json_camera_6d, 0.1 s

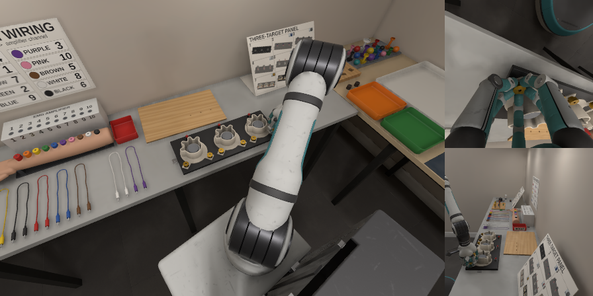R 246 -87 1033, -24 57 79, -97 -18 -16, 18, tips 0 -17 147, 16 -6 146, 11 14 146, -10 14 146, -16 -4 146. Base. Head -37 54. Camera 816, 0 -59 -81
{"arm": {"position": [0.246, -0.087, 1.033], "rotation": [-0.053, 0.804, -0.592, -0.970, -0.181, -0.160], "gripper": 0.018, "thumb": [0.000, -0.017, 0.147], "index": [0.016, -0.006, 0.146], "middle": [0.011, 0.014, 0.146], "ring": [-0.010, 0.014, 0.146], "little": [-0.016, -0.004, 0.146]}, "base": [0.000, 0.000, 0.000], "head": [-0.643, 0.935]}

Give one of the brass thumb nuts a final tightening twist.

{"arm": {"position": [0.246, -0.088, 1.033], "rotation": [-0.145, 0.795, -0.589, -0.958, -0.261, -0.117], "gripper": 0.016, "thumb": [0.000, 0.010, 0.128], "index": [-0.018, 0.006, 0.118], "middle": [-0.012, -0.015, 0.118], "ring": [0.011, -0.016, 0.118], "little": [0.017, 0.005, 0.119]}, "base": [0.000, 0.000, 0.000], "head": [-0.640, 0.933]}
